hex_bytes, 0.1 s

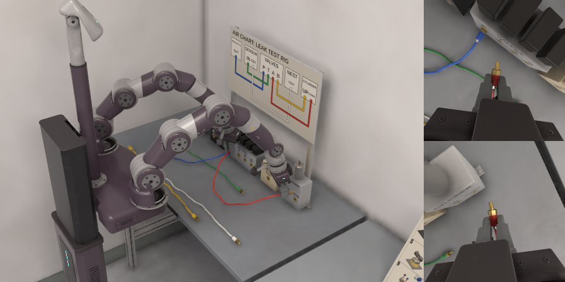R 275 1319 1653, 25 97 6, 24 -1 -97, 13. L 80 1318 1939, 14 97 22, 87 -1 -49, 13. Base. Camera 1438, 0 55 83, 100 0 0

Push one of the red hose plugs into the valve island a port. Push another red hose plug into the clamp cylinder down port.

7E77D984282E80174FFFF7DE82C8427C38038D9FFF800800800
